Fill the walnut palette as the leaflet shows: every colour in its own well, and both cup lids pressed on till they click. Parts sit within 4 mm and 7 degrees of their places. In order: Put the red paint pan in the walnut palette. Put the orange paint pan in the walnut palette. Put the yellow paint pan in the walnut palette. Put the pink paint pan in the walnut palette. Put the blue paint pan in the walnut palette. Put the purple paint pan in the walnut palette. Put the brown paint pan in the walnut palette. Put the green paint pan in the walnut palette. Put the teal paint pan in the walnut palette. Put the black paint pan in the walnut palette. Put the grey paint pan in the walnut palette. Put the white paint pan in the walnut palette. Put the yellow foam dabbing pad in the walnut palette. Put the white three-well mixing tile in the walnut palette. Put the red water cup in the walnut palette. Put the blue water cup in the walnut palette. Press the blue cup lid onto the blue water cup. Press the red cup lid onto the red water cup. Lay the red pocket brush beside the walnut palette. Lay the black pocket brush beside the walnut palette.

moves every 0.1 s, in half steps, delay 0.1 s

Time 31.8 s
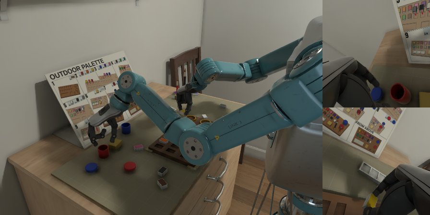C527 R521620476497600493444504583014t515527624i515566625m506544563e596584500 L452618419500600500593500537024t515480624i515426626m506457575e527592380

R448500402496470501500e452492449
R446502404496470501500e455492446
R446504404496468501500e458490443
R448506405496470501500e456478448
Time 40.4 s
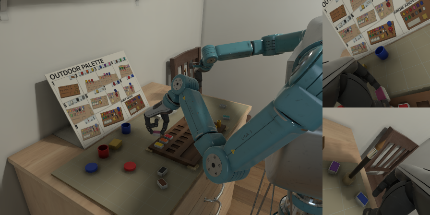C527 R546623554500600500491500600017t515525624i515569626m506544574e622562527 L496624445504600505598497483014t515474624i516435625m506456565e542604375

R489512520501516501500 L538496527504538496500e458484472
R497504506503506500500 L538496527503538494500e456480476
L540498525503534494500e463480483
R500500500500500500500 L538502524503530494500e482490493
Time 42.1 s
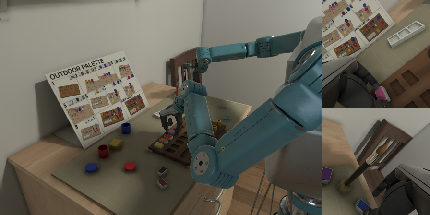C527 R544625558500600500502500600017t515525624i515569626m506544574e616563524 L510629454507600504585496448014t516474624i516435625m506455563e534601369

hold
hold
R500524500 L501504501t501486497i502513496
R500544497t500503500i500496500 L503502500t500495499i500505499
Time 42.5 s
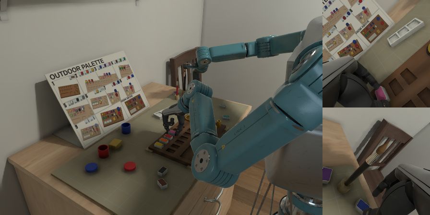C527 R544625558500600500502500600017t515525624i515569626m506544574e616563524 L510629454500600501586501448014t516474624i515435625m506455563e534601370

R500540497t500505500i500494500 Lt500501500i500499500
R500524500i500494500 Lt500501500i500499500
R500510500t500504500i501493500 Lt500502500i500498500
Rt500504500i501493500 L499500499t500502500i500498500
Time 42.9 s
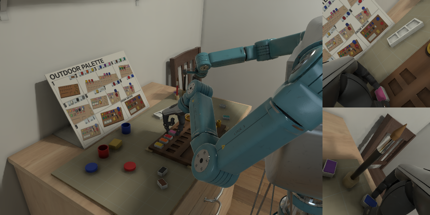C527 R544632557500600500502500600010t515529624i515564626m506544574e615567523 L510629454500600501586501448017t515476624i515433625m506455563e534601370

Ri501495500 L499484493t500506500i500493500m500500502
R500498500t500505499i501493498m500500499 L497468480t500504500i500492500m500501506
R499488496t501512496i502487495m500500497 L493464451500506500500i500495500
R496478487t502518494i503482492 L489472418500514500500m500500506
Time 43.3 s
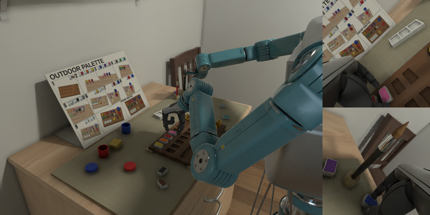C527 R544632557500600500502500600008t515530625i516560626m506544574e615567523 L510626452500600500586500448024t515480624i515427625m506456565e534601369

R491470472500504500500m500500497 L486482398500524500500m500500506e474490390
R489468455499508501500t502519494i503482493m500500497 L486490393499530499500
R482470434497512503500m500500497 L484494391499532499500m500500503
R477474418496516501500m500500497 L484498391499532499500
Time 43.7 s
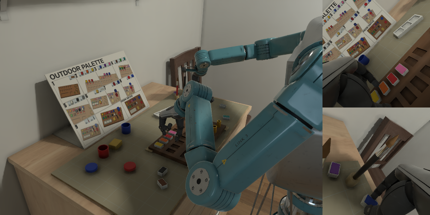C527 R542627552499600500505500600006t515530624i516559625m506544570e614565523 L507622432500600500577500436025t515481624i515425625m506456573e529599348

R474480410496518501500e459502482 L484500391500534500500
R474484407496518501500t502519494m500500497 L484502391500532500500
R474488407497518500500 L484506391500526500500
R476492405497518503500m500500497 L486510395499518499500
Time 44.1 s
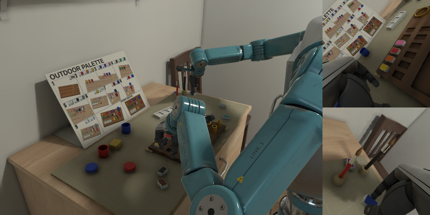C527 R537622533497600497517503598006t515531624i516559625m506544567e607566519 L504622409499600500559501419025t515481624i515425625m506456574e529587318

R476494405497518503500 L487514411499510499500
R476496405496518501500m500501498e448504462 L490518434
R473498405496518501500e442484465 L494514463
R473500405497518503500e441474463
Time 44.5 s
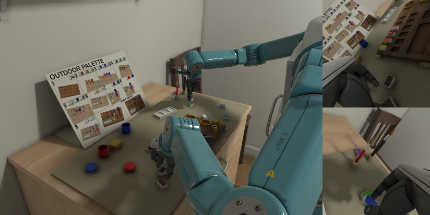C527 R532621513495600496530506595006t515531624i516559625m507544564e596569512 L502624390500600500551500414025t515481624i515425625m506456574e531569299

R474502407497520503500e442472459 L499502499
R474502407497518503500e442472453
R474504404497518503500e443474446
R476508405497518503500e448480439
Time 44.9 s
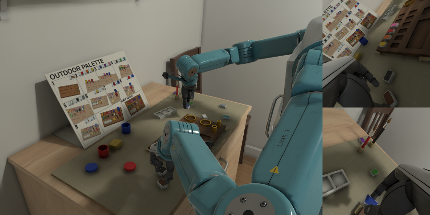C527 R526621493492600495543508590007t515531624i516559625m507545564e584564503 L501625389500600500551500414025t515481624i515425625m506456574e532567298

R476512411497514503500e456496436
R479516419497510503500e465508436
R484524436499506501500
R489526455
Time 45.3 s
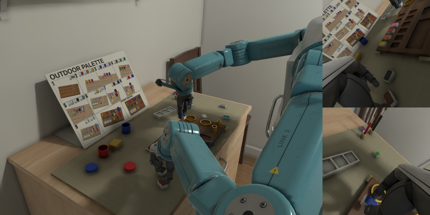C527 R521623474489599495552510585007t515531624i516559625m507545564e574562490 L501625389500600500552500414025t515481624i515425625m506456574e532567298

R493516476
hold
hold
hold
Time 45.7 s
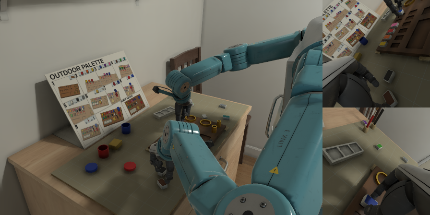C527 R519627468489599495553510584007t515531624i516559625m507545564e572564483 L501625389500600500552500414025t515481624i515425625m506456574e532567298

R500506500500504500500
R503512500500506500500
R506512500500506500500
R507506501501502499500t503519494m500500499
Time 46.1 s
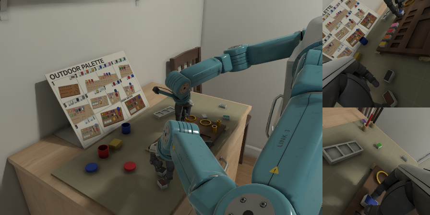C527 R520628468489599495555510583007t515531624i516559625m507545564e572565483 L501625389500600500552500414025t515481624i515425625m506456574e532567298

R500506500506500489500
R492508497510500479500
R492504497508500483500
R496504499504500493500
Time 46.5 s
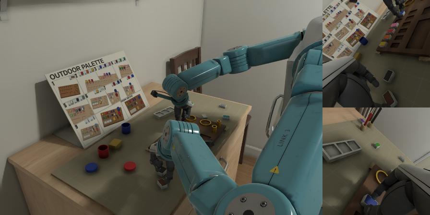C527 R520629468497600499556503583007t516530624i516559625m507545563e570565477 L501625389500600500552500414025t515481624i515425625m506456574e532567298

hold
hold
hold
R499502499t501510497i501491497
R497500497t500499500i500499500
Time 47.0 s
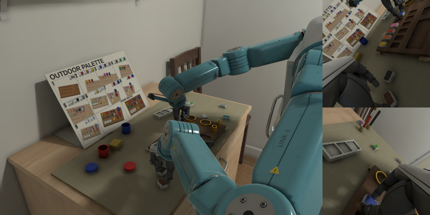C527 R520629467500600501556499583006t516531624i516559625m507545563e569565474 L501625389500600500552500414025t515481624i515425625m506456574e532567298

Ri500501500
Rt500498500i500501500
Rt500498500i500501500
R500498500t501497500i500502500
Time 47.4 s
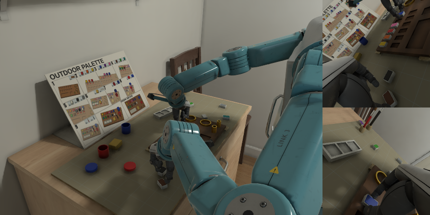C527 R519629467500600501556499583009t515529624i516561626m507545563e569564473 L501625389500600500552500414025t515481624i515425625m506456574e532567298

R500480500t500495500i499508499m500499504
R501458504500498500500t500499500i499505499m500499505
R507436516499486499500t499496500i499508500m500499504e501456552
R516424530497472497500t500492500i500510500m500498504e507436575
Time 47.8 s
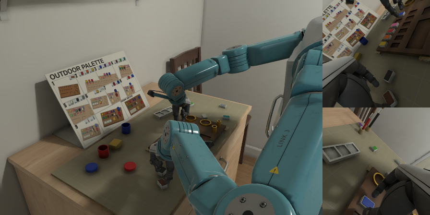C527 R519625467500600500556500583016t516525624i515567625m507544566e569563475 L501625389500600500552500414025t515481624i515425625m506456574e532567298

R524426547499464496500i500508500m500498504e518426586
R528434559499460496500t500495500m500500506e527414586
R528446571499460496500e534406582
R527454578499462496500e544412575
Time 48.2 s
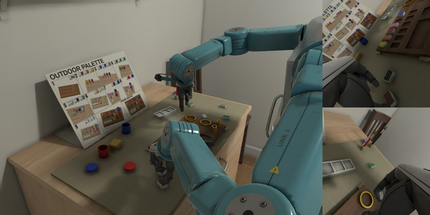C527 R524610476501600500534500594026t515518624i515576625m507542571e572547492 L501625389500600500552500414025t515481624i515425625m506456574e532567298

R525462582499462496500e554446574
R520466585499462496500e558470569
R516474589500462494500e565474565 L500500500
R511476591501462496500
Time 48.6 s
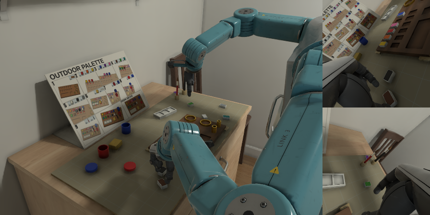C527 R529601493504600500506500600027t515518624i515576625m507543574e583535508 L501625389500600500551500414025t515481624i515425625m506456574e532567298

R506480591500462497500
R501486592500462497500
R497492593500462497500
R492494593501460499500
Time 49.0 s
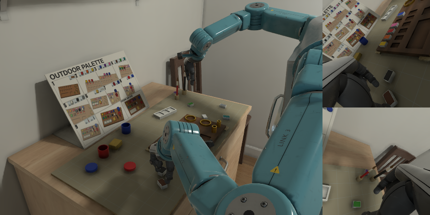C527 R531597513507600501478500597027t515518624i515576625m507543574e597530519 L501625389500600500552500414025t515481624i515425625m506456574e532567298

R487498592501460499500e544498524
R483500591503462497500e534500517
R476506589503462497500e523506511
R472510588501462499500
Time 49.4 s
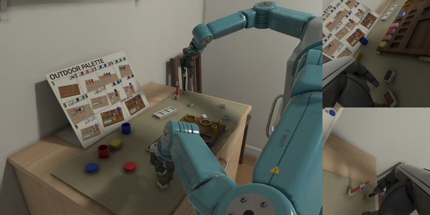C527 R528596532508600504451500587027t515518624i515576625m507543574e606530525 L501625389500600500552500414025t515481624i515425625m506456574e532567298

R468518586501462499500
R465526581503466500500
R463542565501478501500
R467558550
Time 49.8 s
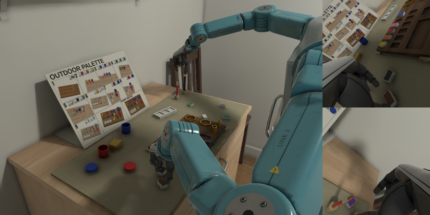C527 R522600551509599508429501571027t515518624i515576625m507543574e607535525 L501625389500600500552500414025t515481624i515425625m506456574e532567298

R480568528
R492566508
R499544499
hold
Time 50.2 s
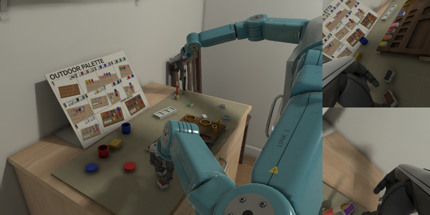C527 R518613558508599508427500568027t515518624i515576625m507543574e600544522 L501625389500600500552500414025t515481624i515425625m506456574e532567298

hold
hold
R500526500e492508494
R500550500e486522489
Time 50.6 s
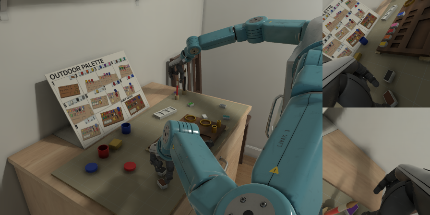C527 R518615558508599508427500568027t515518624i515576625m507543574e600545522 L501625389500600500552500414025t515481624i515425625m506456574e532567298

R499560499e486530486
R500554500
R500546500
R500538500t500504500i500498500
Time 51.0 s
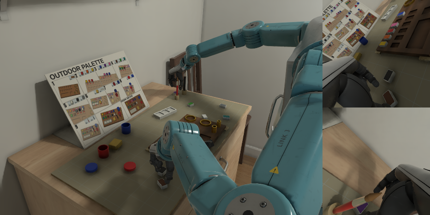C527 R518626558508599508427500568027t515518624i515576625m507543574e597550519 L501625389500600500552500414025t515481624i515425625m506456574e532567298

R500528500t500506500i500495500
R500520500t500506500
R500508500t500505500i500495500
Rt500504500i500496500
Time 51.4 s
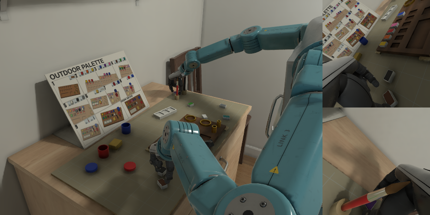C527 R518632558508599508427500568020t515523624i515572625m507543574e596554517 L501625389500600500552500414025t515481624i515425625m506456574e532567298

Rt500504500i500496500
Rt500504500i500495500
Rt500503499
R500498500t500510497i501490497m500500498
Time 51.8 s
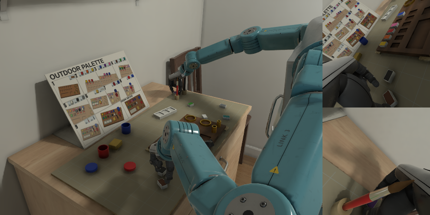C527 R518632558507599508427500568016t515526625i515569626m507543574e595555517 L501625389500600500552500414025t515481624i515425625m506456574e532567298

R500488500t501517495i502484495m500500497
R500474500t502517495i503483495m500500497
R500456500t502518495i503483495m500500497
R500442500m500500497
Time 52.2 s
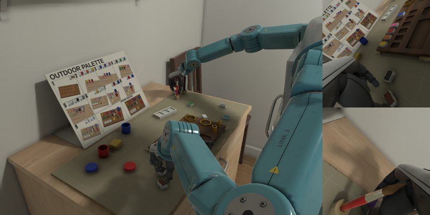C527 R518630558508599508427500568013t515527624i515567625m507543571e596553518 L501625389500600500552500414025t515481624i515425625m506456574e532567298

R500420500m500500497
R500402497m500500497e518440518
R507396484e525434520
R516404467m500500497e537440520
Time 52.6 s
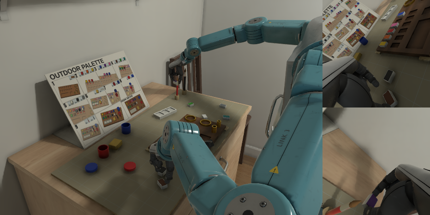C527 R518613558507599508427500568013t515527624i516567625m507543568e600543522 L501625389500600500552500414025t515481624i515425625m506456574e532567298

R525420446499498499500e542450520
R531436426499494499500e545454517
R531452412497492500500m500501498
R528462404496490501500
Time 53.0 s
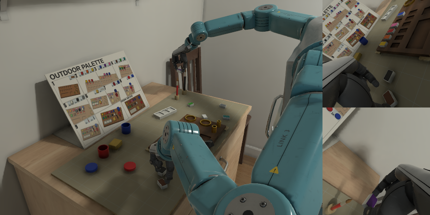C527 R522596547507599508426500567013t515527624i516567625m507543565e609532526 L501625389500600500552500414025t515481624i515425625m506456574e532567298

R524474397494488500500
R520484395494488500500
R514492393494488500500e497488497
R507498391494488500500e483484492
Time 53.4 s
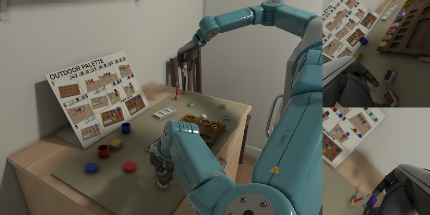C527 R528590526505600506421500561014t515527624i516567625m507544563e615528528 L501625389500600500552500414025t515481624i515425625m506456574e532567298

R501506391496488499500
R497512393496488499500t503518495m500501499
R490518394494488500500
R484524397494488500500
